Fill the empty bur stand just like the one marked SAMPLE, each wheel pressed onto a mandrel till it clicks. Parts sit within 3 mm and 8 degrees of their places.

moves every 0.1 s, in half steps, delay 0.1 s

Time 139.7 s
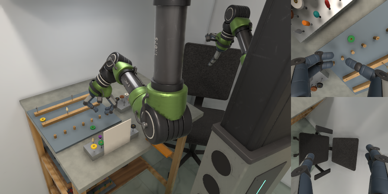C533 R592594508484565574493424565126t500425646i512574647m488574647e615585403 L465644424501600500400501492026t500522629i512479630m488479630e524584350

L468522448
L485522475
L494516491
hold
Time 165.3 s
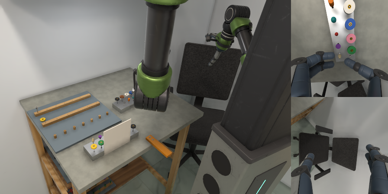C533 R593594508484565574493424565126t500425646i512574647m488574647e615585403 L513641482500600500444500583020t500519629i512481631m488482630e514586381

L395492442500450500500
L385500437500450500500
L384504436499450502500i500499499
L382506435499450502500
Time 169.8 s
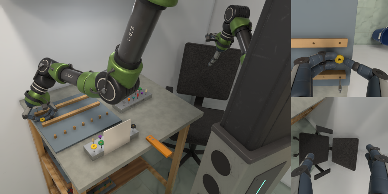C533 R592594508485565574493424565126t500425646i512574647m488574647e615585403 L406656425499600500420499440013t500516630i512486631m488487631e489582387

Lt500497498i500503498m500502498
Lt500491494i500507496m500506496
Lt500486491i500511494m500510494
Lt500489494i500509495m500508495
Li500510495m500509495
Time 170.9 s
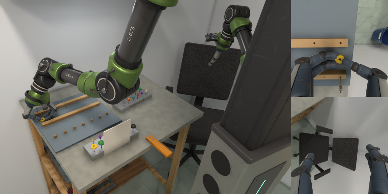C533 R592594508485565574493424565126t500425646i512574647m488574647e615585403 L406656426499600500420500440010t500514627i512487631m488488631e489582387

L502486497t500487492i500512493m500511493
L500466500500502500500
L494442505500506500500
L484424516500514500500
L472414527500528500500
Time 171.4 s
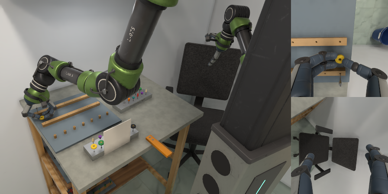C533 R592594508485565574493424565126t500425646i512574647m488574647e615585403 L405651426500600500419500441010t500514627i512487631m488488630e490582387

L463416535500536500500
L463428535500538500500
L471454528500532500500
L480484518
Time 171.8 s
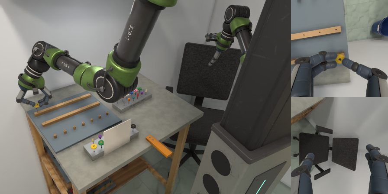C533 R592594508485565574493424565126t500425646i512574647m488574647e615585403 L400639431500600500410500457010t500514627i512487631m488488630e486581389

L490504508
hold
hold
hold
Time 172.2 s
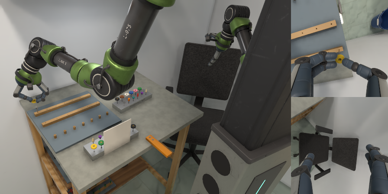C533 R592594508485565574493424565126t500425646i512574647m488574647e615585403 L398638433500600500407500463010t500514627i512487631m488488630e485580390

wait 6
L504508501
L506520502
L507530500
L506534499
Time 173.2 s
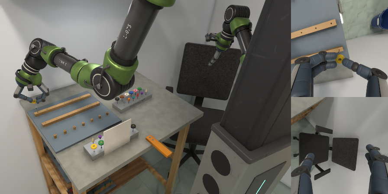C533 R592594508485565574493424565126t500425646i512574647m488574647e615585403 L398640433500600500407500463010t500514627i512487631m488488630e485580390

L503530499
L503524499
L501516498
L501512498
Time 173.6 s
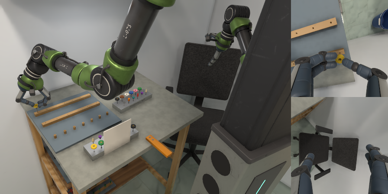C533 R592594508485565574493424565126t500425646i512574647m488574647e615585403 L399645433500600500407500463010t500514627i512487631m488488630e485580390

L501508498
hold
hold
hold
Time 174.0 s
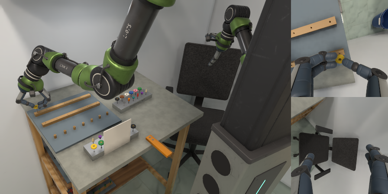C533 R592594507485565574493424565126t500425646i512574647m488574647e615585403 L398646433499600500407499463010t500514627i512487631m488488630e485580390

L504496498
L504482498
L507456500
L512430504500502500500
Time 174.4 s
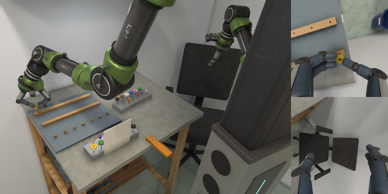C533 R592594508485565574493424565126t500425646i512574647m488574647e615585403 L398645433500600500407500463010t500514627i512487631m488488630e485580390

L536414515500506500500
L563412529500510500500
L593434545501514498500
L612460556501518498500
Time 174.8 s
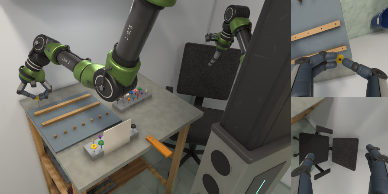C533 R592594507485565574493424565126t500425646i512574647m488574647e615585403 L404632436499600500406499466010t500514627i512487631m488488630e490582388

L623486561499518497500
L626496563498520499500
L628500564500520500500
L629502563500520500500
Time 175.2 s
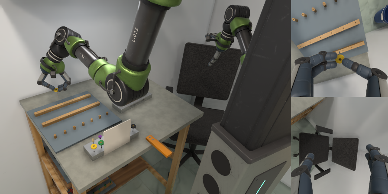C533 R592594508485565574493424565126t500425646i512574647m488574647e615585403 L423629446500600500403500476010t500514627i512487631m488488630e499584386

L629502563501520498500
L629502563501520498500
L626502563501520498500
L626502563501520498500
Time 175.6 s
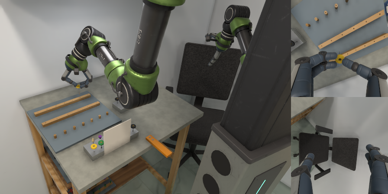C533 R592594508485565574493424565126t500425646i512574647m488574647e615585403 L444630457499600500401499487010t500514627i512487631m488488630e505585384

L628502564499518497500
L629502563499518497500
L629502563499520497500
L628502564501520498500
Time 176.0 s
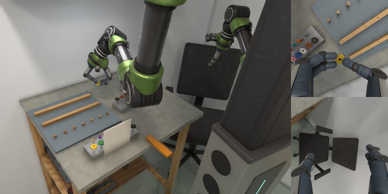C533 R592594508485565574493424565126t500425646i512574647m488574647e615585403 L464630467500600500400500497010t500514627i512487631m488488630e508585386

L628502564501520498500
L628502564501520498500
L628502562501520498500
L626500563501520498500
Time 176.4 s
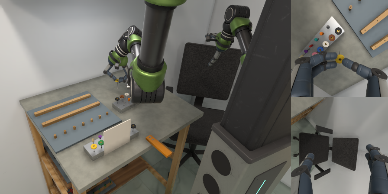C533 R592594508485565574493424565126t500425646i512574647m488574647e615585403 L485631478500600500400500508010t500514627i512487631m488488630e511584392

L626502561501520498500
L622502560501518498500
L602518549501516498500
L577530536
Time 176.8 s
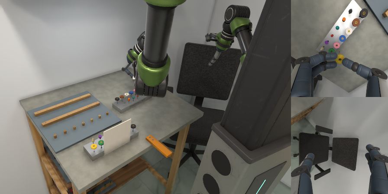C533 R593594508485565574493424565126t500425646i512574647m488574647e615585403 L505631488500600500402500519010t500514627i512487631m488488630e516582399

L546538522501506498500
L523534509
L506522502500502500500
L501512498
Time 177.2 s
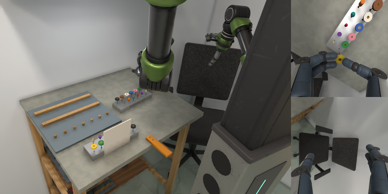C533 R593594508485565574493424565126t500425646i512574647m488574647e615585403 L513637492500600500403500523010t500514628i512487631m488488630e518581402

hold
hold
hold
hold
hold
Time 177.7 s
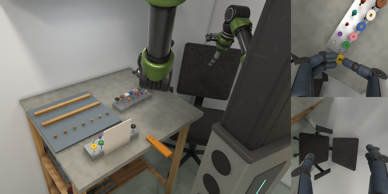C533 R593594508485565574493424565126t500425646i512574647m488574647e615585403 L513638492500600500403500523010t500514628i512487631m488488630e518581402

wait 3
L499506497
L498512499
L497518498
L497518498
L498516499
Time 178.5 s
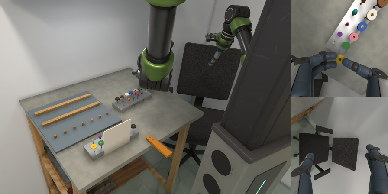C533 R593594508485565574493424565126t500425646i512574647m488574647e615585403 L513640492500600500403500523010t500514628i512487631m488488630e518581402

L499514497
L499514497
L499512497
hold
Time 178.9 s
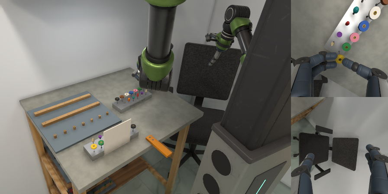C533 R593594508485565574493424565126t500425646i512574647m488574647e615585403 L513643492500600500403500523010t500514628i512487631m488488630e518581403

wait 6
L499500497
hold
hold
L499506497
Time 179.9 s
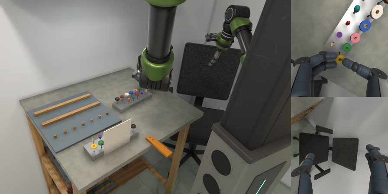C533 R593594508485565574493424565126t500425646i512574647m488574647e615585403 L513644492500600500403500523010t500514628i512487631m488488630e518581403

L499512497t500490494i500509495m500508496
L499516497t500496499i500503499m500503499
L499516497t500501500i500499500m500499500
L499512497t500502500i500498500m500498500
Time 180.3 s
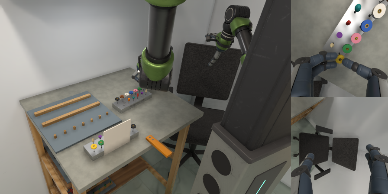C533 R593594508485565574493424565126t500425646i512574647m488574647e615585403 L513646492500600500403500523010t500514628i512487631m488488630e518580403

Lt500504500i500496500m500496500
hold
Lt500503500
Lt500501500i500497500m500497500
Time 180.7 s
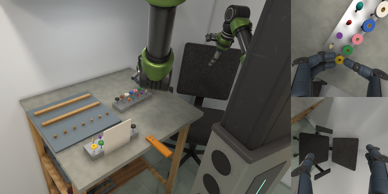C533 R593594508485565574493424565126t500425646i512574647m488574647e615585403 L512647492500600500403500523018t500519628i512483631m488484630e518580403

Lt500500501
L499492497t500500501
L499482497t500501501
L499464497
L499444497
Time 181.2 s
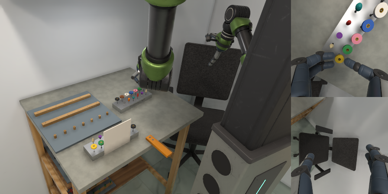C533 R593594508485565574493424565126t500425646i512574647m488574647e615585403 L512645492500600500403500523020t500519629i512481631m488482630e518581402

L498426492t500502500i500499499m500498500
L498412482
L498400472t500508500i500492500m500492500
L499390460t500514503i500486503m500486503
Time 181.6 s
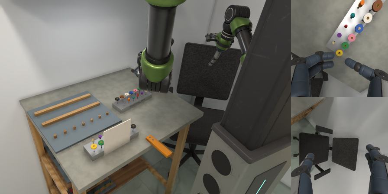C533 R593594508484565574493424565126t500425646i512574647m488574647e615585403 L512632490500600500403500523026t500522629i512479630m488479631e517581400

L499386456t500507500i500493500m500493500
L497392454498500499500t500511506i500489506m500489506
L497408462t500504501i500495501m500495501
L499434470t500511512i500488512m500488512
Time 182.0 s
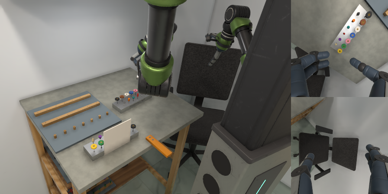C533 R593594508484565574493424565126t500425646i512574647m488574647e615585403 L512615483500600501403500523052t500535633i512466635m488466635e517582397

L499458480t500510511i500487511m500487511
Li500490509m500490509
Lt500507504i500495504m500495504
hold
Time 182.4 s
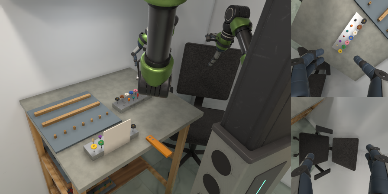C533 R593594508485565574493424565126t500425646i512574647m488574647e615585403 L512610481500600500403500523076t500546644i512453646m488453646e517583397

hold
hold
hold
hold
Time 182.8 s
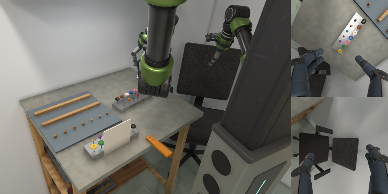C533 R593594508485565574493424565126t500425646i512574647m488574647e615585403 L512609481500600500403500523079t500549645i512452647m488452647e517582397

hold
hold
hold
hold
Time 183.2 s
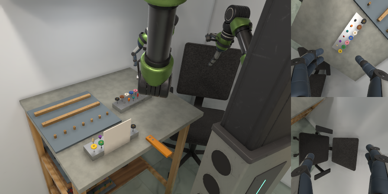C533 R593594508485565574493424565126t500425646i512574647m488574647e615585403 L512609481500600500403500523079t500549645i512452647m488452647e517582397

done
